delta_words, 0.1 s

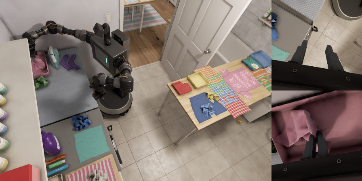R -975 1281 1191, -19 98 -9, -43 0 90, 7. L -209 1235 717, 0 100 0, 74 0 68, 44. Base. Camera 2238, 8 83 56, 100 -9 0

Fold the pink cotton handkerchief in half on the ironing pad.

R right 8 up 22 near 18 tipaway 0 close 1 L right 0
